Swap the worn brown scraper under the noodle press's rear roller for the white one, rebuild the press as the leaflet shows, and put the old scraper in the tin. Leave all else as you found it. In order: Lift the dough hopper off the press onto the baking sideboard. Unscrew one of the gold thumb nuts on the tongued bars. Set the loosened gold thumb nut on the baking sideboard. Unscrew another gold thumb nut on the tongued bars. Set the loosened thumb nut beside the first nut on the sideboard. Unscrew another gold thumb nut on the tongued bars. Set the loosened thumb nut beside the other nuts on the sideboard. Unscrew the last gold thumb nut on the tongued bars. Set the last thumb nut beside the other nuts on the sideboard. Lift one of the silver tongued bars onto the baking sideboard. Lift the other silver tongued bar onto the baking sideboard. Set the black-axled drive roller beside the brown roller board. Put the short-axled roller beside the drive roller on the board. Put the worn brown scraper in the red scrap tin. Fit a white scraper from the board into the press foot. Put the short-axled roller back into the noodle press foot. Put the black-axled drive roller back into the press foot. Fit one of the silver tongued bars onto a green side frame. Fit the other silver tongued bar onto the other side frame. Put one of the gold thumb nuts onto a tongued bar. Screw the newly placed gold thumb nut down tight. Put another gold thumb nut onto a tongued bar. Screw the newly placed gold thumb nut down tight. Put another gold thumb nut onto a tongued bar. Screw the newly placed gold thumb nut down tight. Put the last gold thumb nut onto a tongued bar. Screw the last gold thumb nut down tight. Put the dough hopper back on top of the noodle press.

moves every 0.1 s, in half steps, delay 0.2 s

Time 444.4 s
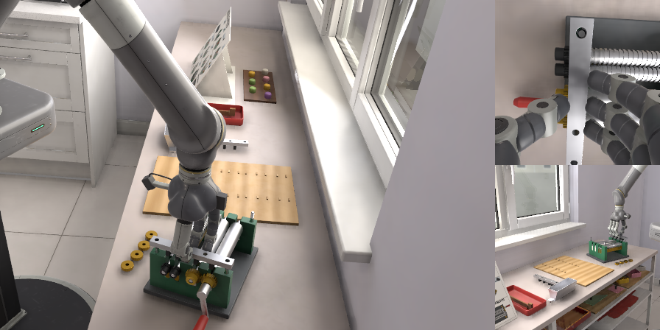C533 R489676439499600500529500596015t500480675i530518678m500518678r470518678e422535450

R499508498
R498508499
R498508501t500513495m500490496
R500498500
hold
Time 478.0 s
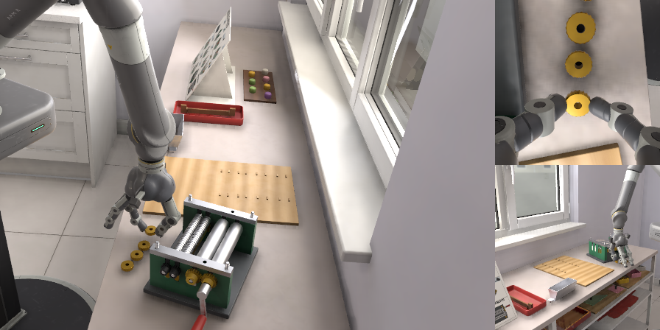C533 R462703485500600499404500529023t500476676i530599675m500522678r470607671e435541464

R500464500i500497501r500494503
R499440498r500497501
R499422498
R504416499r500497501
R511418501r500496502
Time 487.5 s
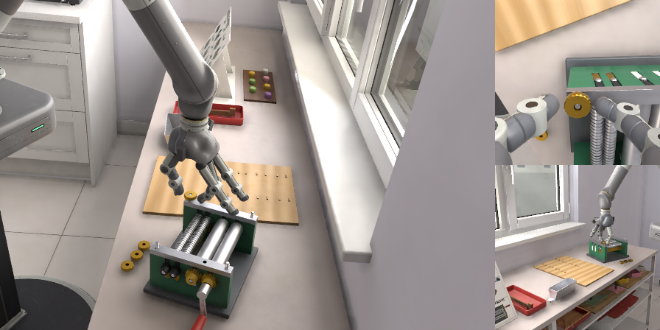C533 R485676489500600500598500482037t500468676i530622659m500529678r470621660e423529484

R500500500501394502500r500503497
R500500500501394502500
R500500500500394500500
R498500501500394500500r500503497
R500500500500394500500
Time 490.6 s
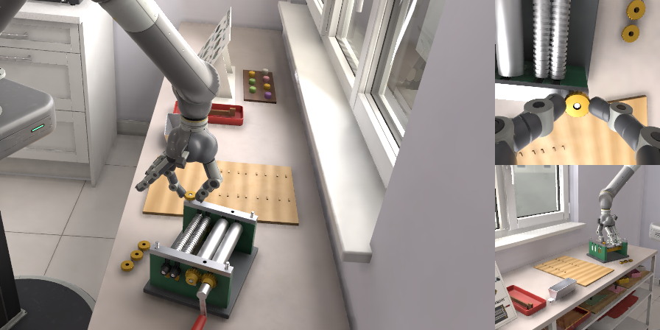C533 R485676487500600499403501524023t500476676i530608670m500521678r470612667e425535454

R500500500500506500500i500501499m500485494r500492505
R500500500500544500500r500492505
R498500501500584500500r500492504
R498500501500600500500
R498500501500602500500
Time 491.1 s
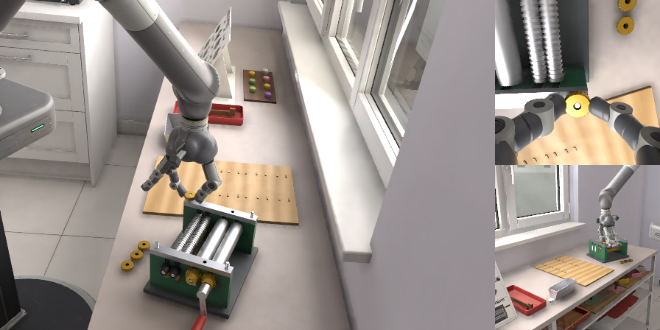C533 R485676487500600499416501555022t500476676i530603673m500521678r470601674e425534458

R498500501500602500500r500496502
R498500501500602500500e499490542
R498500501500604500500
R500500500500602500500
R500500500500602500500
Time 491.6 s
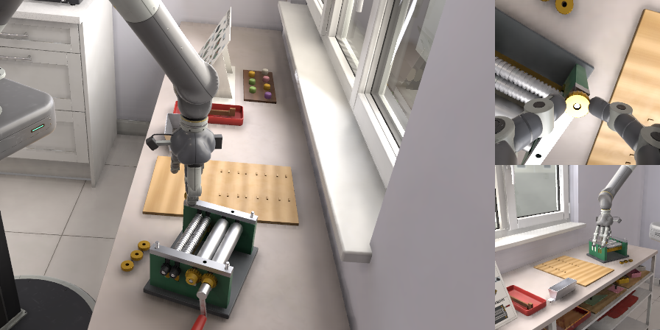C533 R485676487500600499501501600022t500476676i530603673m500521678r470595676e424531468

R498500501500602500500
R498500501500602500500
R500500500502602499500
R500500500502602499500
R498500501500602500500
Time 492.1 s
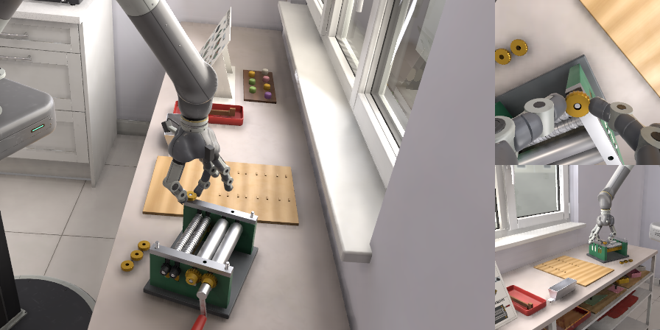C533 R484676488500600501584500554022t500476676i530603673m500522678r470594677e424530477

R498500501500602500500
R500500500500598500500
R500500500500574500500
R498500501500552500500
R498500501500562500500
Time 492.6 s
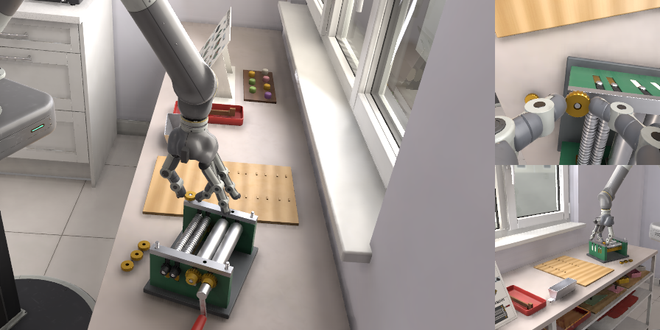C533 R485676488500600501593500463022t500476676i530603673m500522678r470594677e423529486

R500502500500584500500
R500502500500596500500
R500500500500598500500
R500500500500598500500
R500500500500598500500
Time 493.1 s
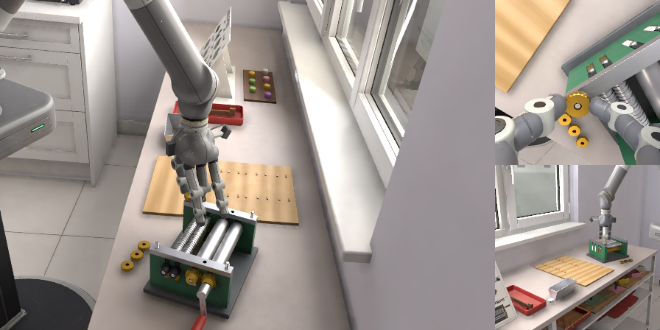C533 R485676488501600501543500410022t500476676i530603673m500522678r470594677e423530493

R500500500500598500500
R498500501500598500500
R498500501500596500500
R500502500498596501500
R500500500498598501500
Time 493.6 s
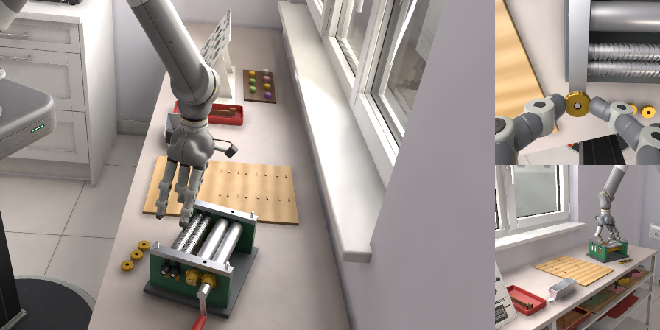C533 R486676488501600500451501413022t500476676i530603673m500522678r470594677e423532504

R498500501500598500500
R498500501500598500500
R498500499500598500500
R498500501500596500500
R498500501500590500500
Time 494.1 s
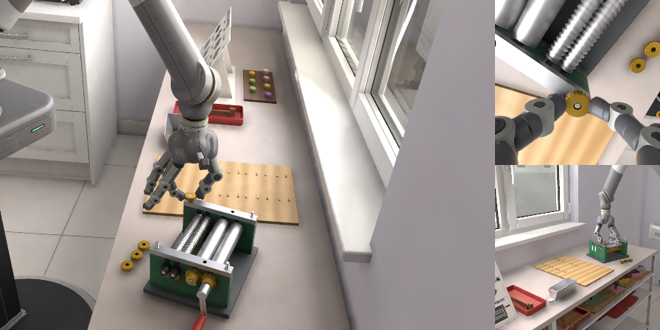C533 R485676487500600500401500490022t500476676i530603673m500522678r470594677e422536516

R498500501498556501500
hold
R498500501500500500500
hold
Rt500508497i500504498m500488496
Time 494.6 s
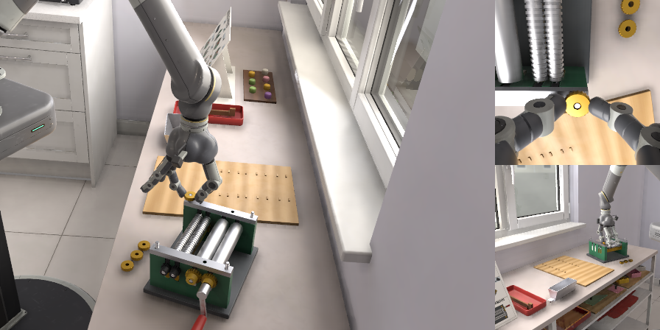C533 R485676487500600499406500533022t500476676i530603673m500522678r470594677e422539523

R498498499t500503499i500501499m500496499
R499496498t500499500i500501500m500501500
Rt500498500i500499501m500502500
R499498498500492500500t500497500i500496503m500503500
R500498500500456500500t500496500m500504500
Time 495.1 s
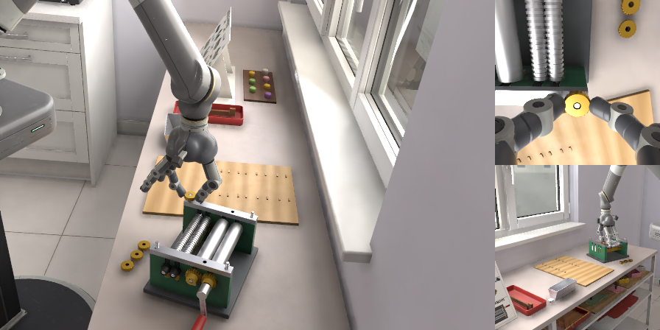C533 R485676487500600499405500533026t500474676i530604673m500523678r470594677e421539522

R500500500500416500500t500495500i500510493m500505500r500515492
R499500498500400500500i500518487r500522487
R500500500500398500500i500517489r500522486
R501500502500398500500r500515489
R500498500500398500500i500511491r500510492
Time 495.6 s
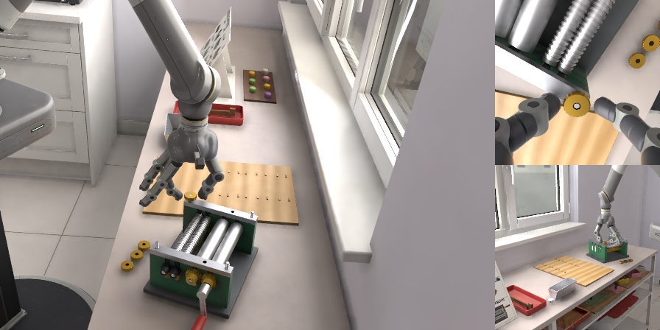C533 R486676488501600499412500452037t500469676i530614666m500529678r470616664e422534513

R499498498500398500500i500509492r500507494
R500500500501398502500i500507494
R500500500501398502500
R500498500502398499500r500501499
R500500500502400499500
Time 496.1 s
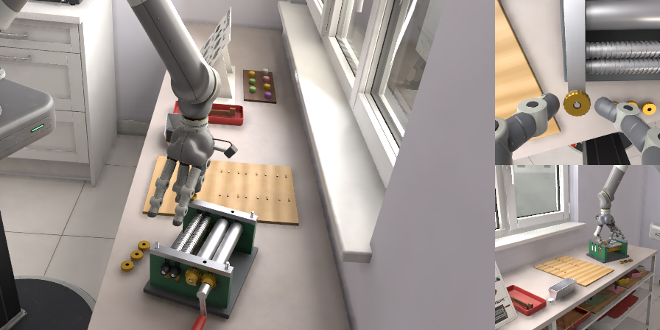C533 R486676488500600499484500401037t500468676i530624657m500529678r470624657e423531501

R499500498500398500500
R500500500500398500500
R500500500501400502500
R500500500501400502500
R500500500500398500500
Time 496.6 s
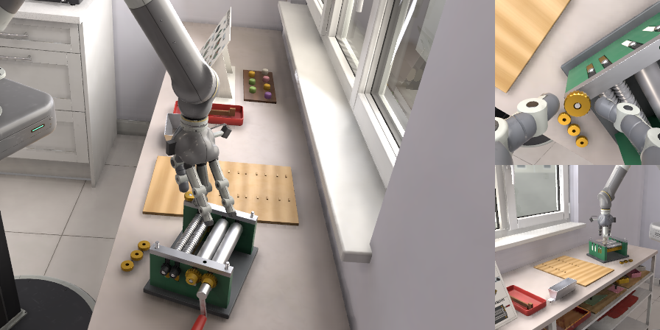C533 R485676488500600500574500432037t500468676i530624657m500529678r470624657e423529490

R498500499502398499500
R498500499502398499500
R499500498500398500500
R500500500500400500500
R500500500500400500500
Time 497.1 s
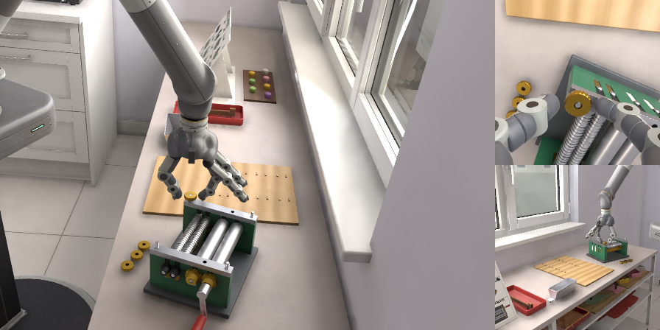C533 R484676488500600501597500526037t500468676i530624657m500529678r470624657e423529480

R500500500500398500500
R500500500500398500500
R502500499500398500500
R500498500500398500500
R500498500500400500500
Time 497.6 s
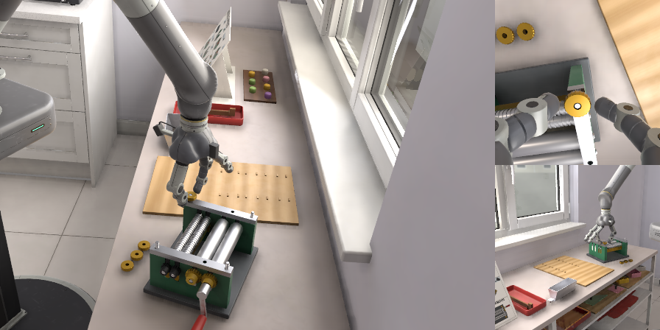C533 R485676487500600500521500598037t500468676i530624657m500529678r470624657e424530470

R500500500500400500500
R500502500500398500500
R499500498500398500500
R499500498500400500500
R500500500500400500500
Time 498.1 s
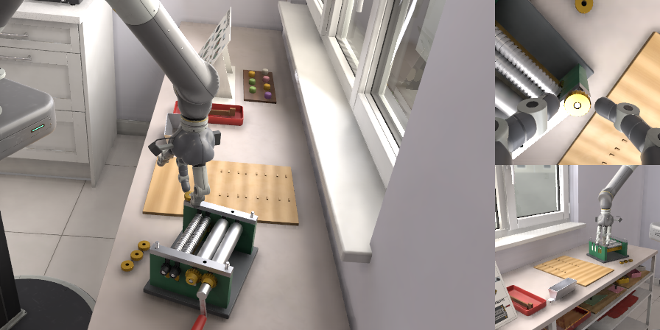C533 R485676487500600500437500578037t500468676i530624657m500529678r470624657e424533460

R500500500500406500500e502510477
R500500500500442500500
hold
R500500500500498500500
hold
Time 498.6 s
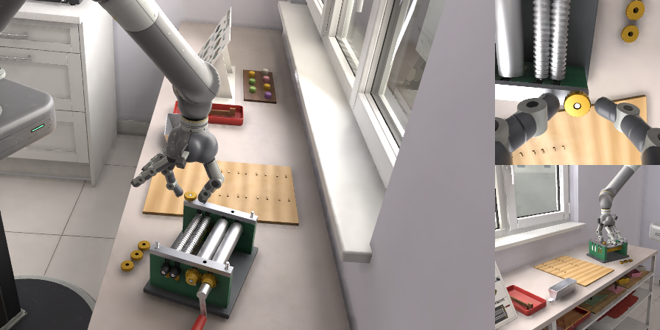C533 R485676487500600500403500523037t500468676i530624657m500529678r470624657e425535455

hold
Rt500505499m500496500
Rt500506499m500495500
Rt500506500
R500500500t500505500m500495500
Rt500505500m500495500
Rt500502500
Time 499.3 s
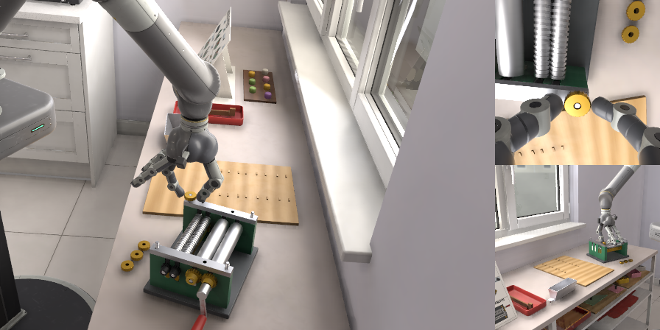C533 R485676487500600500403500524027t500474676i530624657m500524678r470624657e425535455

Rt500503499m500496499r500499501
Rt500506497i500495504m500490496r500496504
Rt500510496i500493506m500485494r500493506
Rt500510496i500493506m500485494r500492506
Rt500511497i500492506m500485495r500492506
Ri500492506r500492506
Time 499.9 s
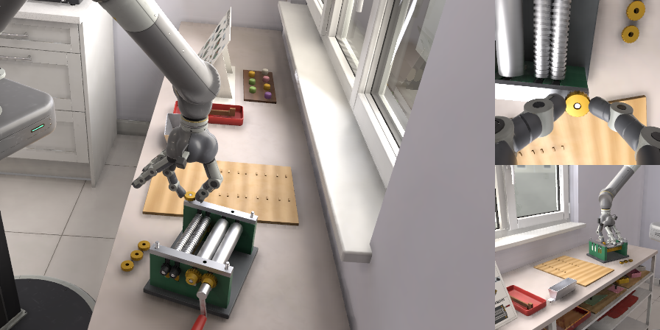C533 R485676487500600500403500524022t500476675i530619662m500522678r470618662e425535455

Rt500510497i500492506r500492505
Ri500492505r500492505
Ri500492505r500492505
R500500500500508500500i500493504r500492505
R500500500500544500500i500493504r500492505
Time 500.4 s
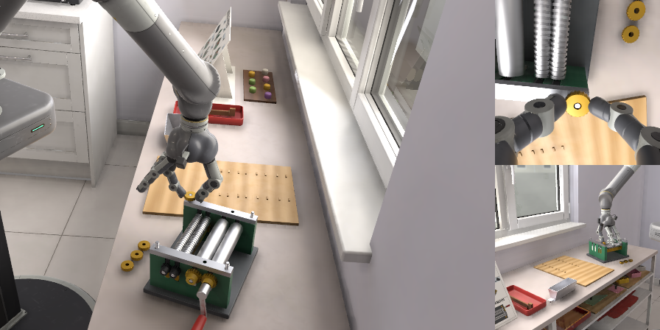C533 R485676487500600500403500524022t500476676i530607671m500522678r470607670e425535455

R500500500500584500500i500494503r500492504
R500500500500600500500
R500500500500602500500i500496502r500496502
R498498501500602500500
R498500501500602500500i500496501m500484494r500498501
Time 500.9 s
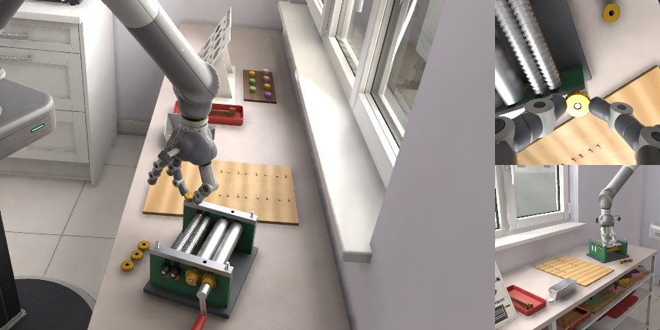C533 R485676487500600500436500577022t500476675i530599674m500522678r470597675e424533462

R500500500501602502500
R500500500501602502500
R500500500500602500500
R498500501500604500500
R500498500500602500500
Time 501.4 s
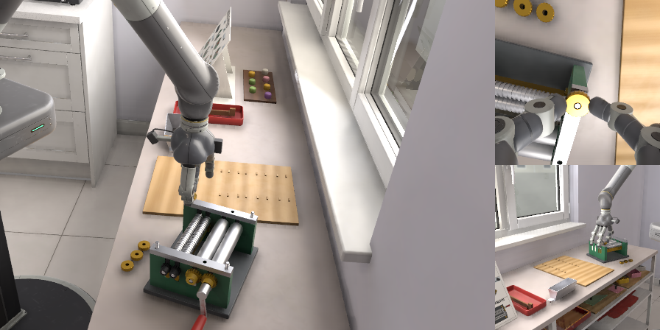C533 R484676487499600500529500596022t500476676i530595676m500522678r470595676e424530471

R500498500498602501500
R500500500500602500500
R500500500500602500500
R500498500500602500500
R500500500500598500500
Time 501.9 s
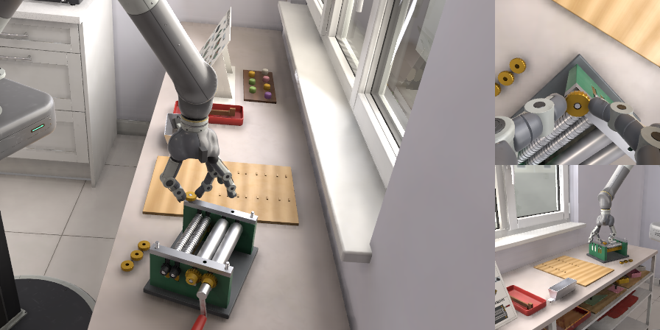C533 R484676488500600501596500527022t500476676i530595676m500522678r470595676e424529481

R499500498500574500500
R499500498500552500500
R498500501500562500500
R498500501500584500500
R498500501498596501500
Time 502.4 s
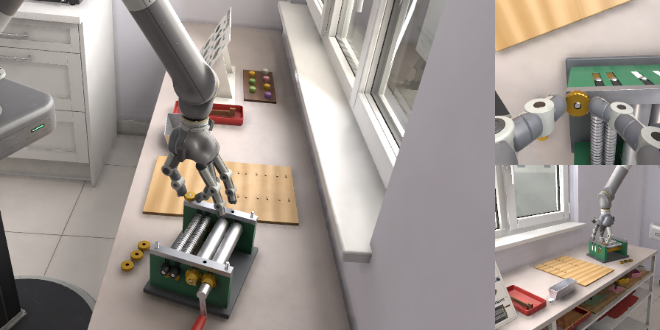C533 R485676488500600501588501453022t500476676i530595676m500522678r470595676e423529487

R498500501498598501500
R498500501500598500500
R498500501500598500500
R498500501500598500500
R498500501500598500500
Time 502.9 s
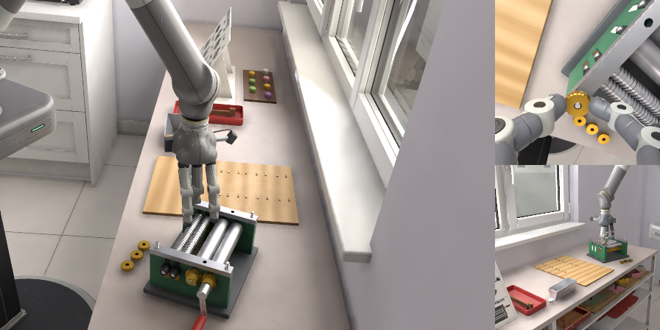C533 R485676488500600501515501401022t500476676i530595676m500522678r470595676e423530497

R498500501498596501500
R500500500498596501500
R500500500500598500500
R498500501500598500500
R498500501498598501500
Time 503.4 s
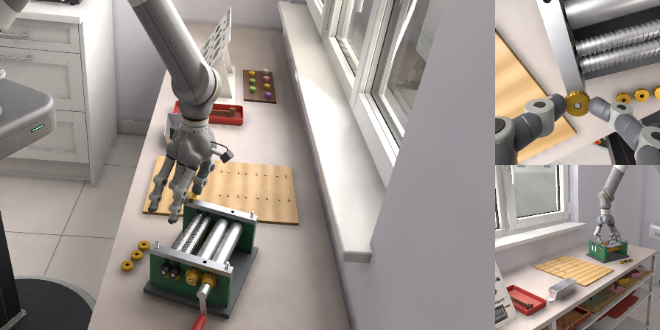C533 R486676488500600500422500437022t500476675i530595676m500522678r470595676e423533508

R500502500498596501500
R500500500500596500500
R500500500500590500500
R500500500500556500500
hold
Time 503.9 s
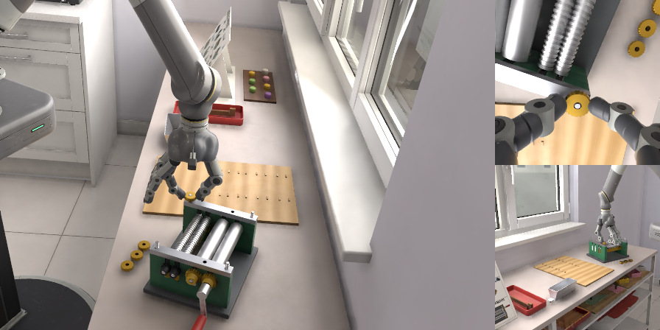C533 R485676487500600500401500517022t500476675i530595676m500522678r470595676e422538520

R500500500500502500500
hold
hold
R500502500t500507498m500488496
Rt500502499m500496499
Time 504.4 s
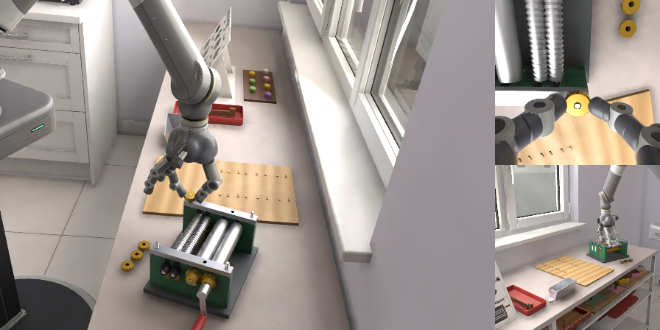C533 R485676487500600500405500533022t500476676i530595676m500522678r470595676e422539522

Rt500499500m500501500
R498502501498492501500t500498500m500502500
R498502501498456501500t500497500m500503500
R500502500501416502500t500496500m500504500
R499500498501400502500t500495500i500513493m500504500r500515492
R500500500500398500500t500495500i500520489m500503500r500517491
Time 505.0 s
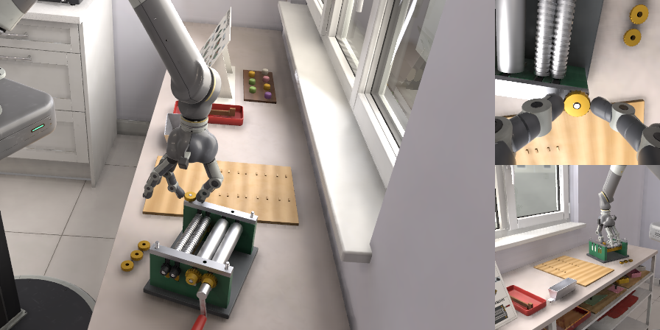C533 R485677487500600499400500499030t500472676i530595676m500525678r470595676e422537518

R499500502502398499500t500497500m500502500r500520487
R500498500502398499500i500517489r500515489
R499498498500398500500i500511492m500501500r500513490
R500498500500398500500i500508493r500509493
R500500500501398502500
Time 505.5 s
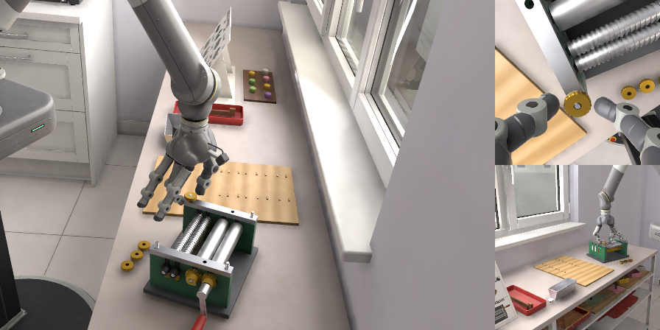C533 R486677488501600499446500416037t500469676i530621660m500529678r470619661e423532505

R501500498501398502500i500504496
R499500498502398499500i500503497r500501499
R498500501502400499500i500503497
R500498500500400500500i500503497
R502498499500398500500i500503497
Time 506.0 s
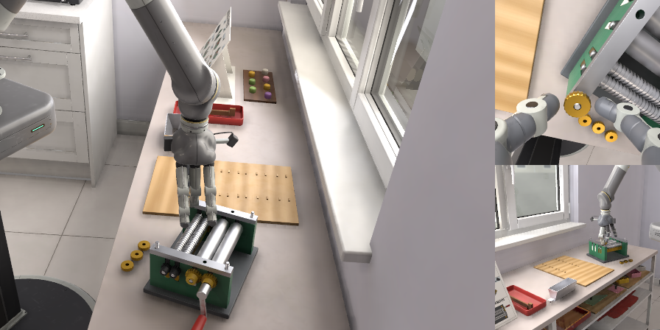C533 R485677488501600500550500414037t500469676i530618662m500529678r470624657e423530494

R500500500501398502500i500503497
R498500499501398502500
R499500498501398502500i500504497
R500500500500400500500i500505496
R500500500502400499500
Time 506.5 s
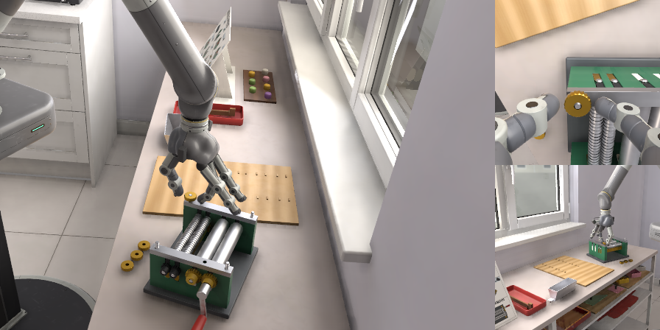C533 R485676488500600500599500486037t500469676i530616664m500529678r470624657e424529484

R500500500502398501500i500505496
R500500500501398502500i500505496
R500500500500398500500
R498500501500398500500
R498500499500398500500
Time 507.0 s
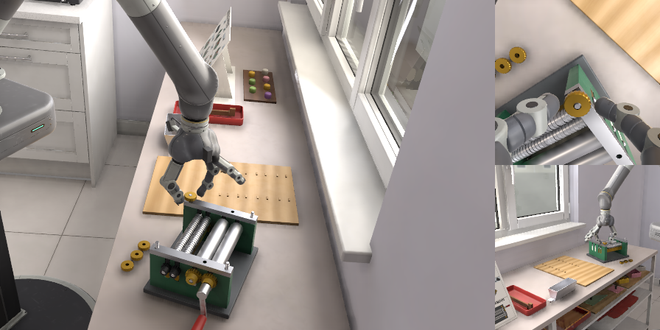C533 R484676488499600500566500575037t500469676i530623658m500529678r470624657e424530474

R499500498500400500500
R502500499500400500500
R500500500501398502500
R500500500501398502500
R500500500502398499500
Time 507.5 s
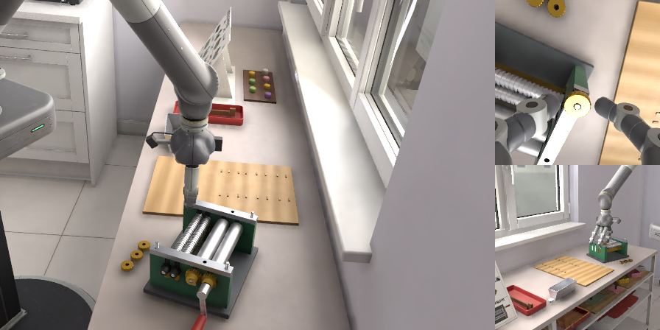C533 R485676487499600499473501596037t500469676i530625657m500529678r470624657e425532464

R500500500502398499500
R500500500500400500500
R500502500500406500500
R500502500500442500500
R500500500500482500500
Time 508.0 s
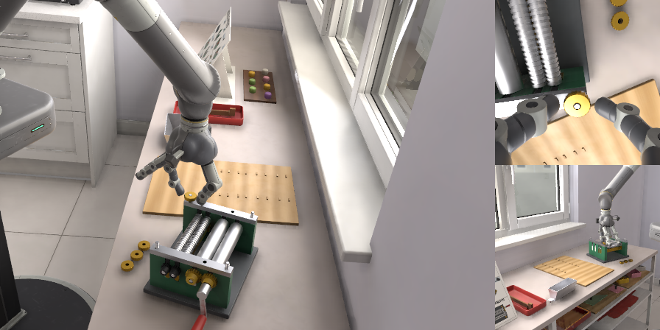C533 R485677487500600499405500532037t500469676i530625657m500529678r470624657e425536455

hold
hold
Rt500505500m500495500
hold
Rm500495500
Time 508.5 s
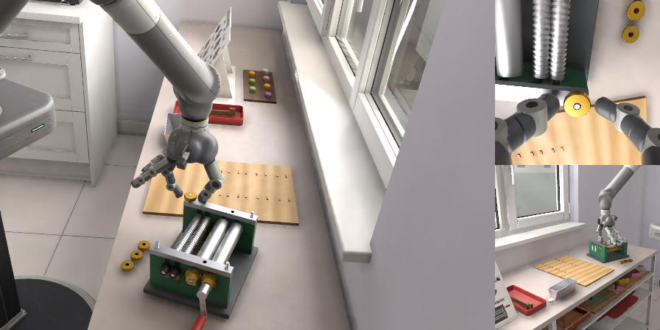C533 R485677487500600499403500524033t500470676i530625657m500527678r470624657e426536454

Rt500505500m500495500
Rt500505500m500495500
Rm500495500
Rt500503499i500499501m500494498r500499501
R500500500t500509496i500495504m500485494r500494505
Rt500515494i500493506m500476489r500493506
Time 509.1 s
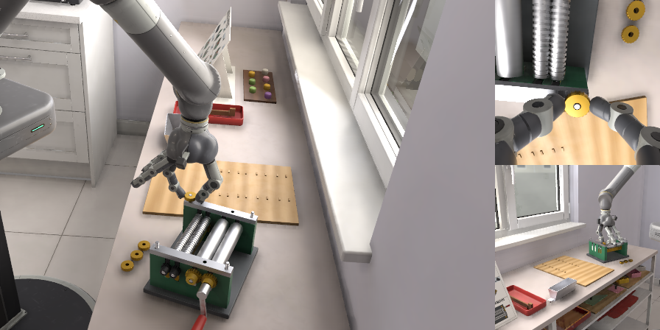C533 R485677487500600499403500524024t500475676i530625657m500522679r470624657e425536454

Rt500516494i500493506m500475489r500492506
Rt500517494i500492506m500474489r500492506
R500498500500524500500i500492506r500492506
R500498500500568500500i500492506r500492505
R500498500500598500500i500492505r500492505
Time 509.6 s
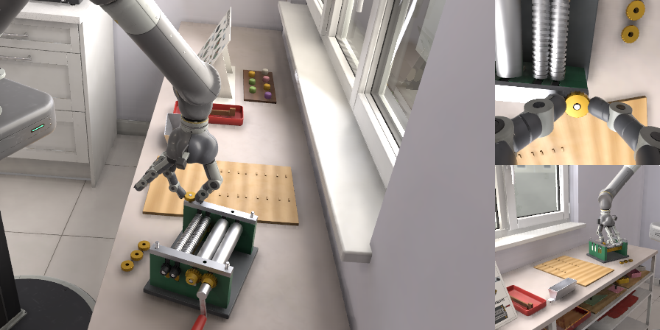C533 R485677487499600499405500531022t500476675i530614666m500521677r470613666e426536455

R501498502499606498500i500492505r500492505e498484544
R501498502499608498500r500492505
R500498500500608500500i500493504r500492505
R500498500500606500500r500493504
R500498500500606500500
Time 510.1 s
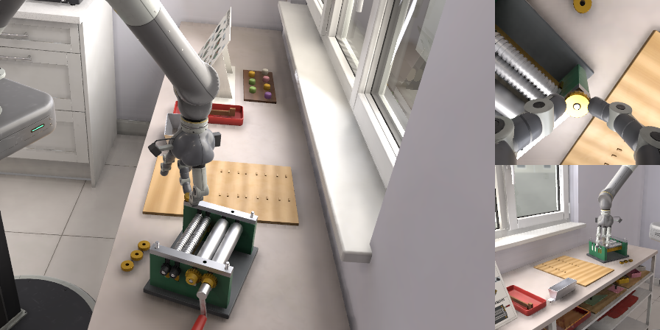C533 R485677487499600500475500597022t500476675i530604672m500521677r470601673e425532465

R502498499500606500500
R502498499500606500500i500498501
R500498500498606501500
R500498500498608501500
R502498499500608500500
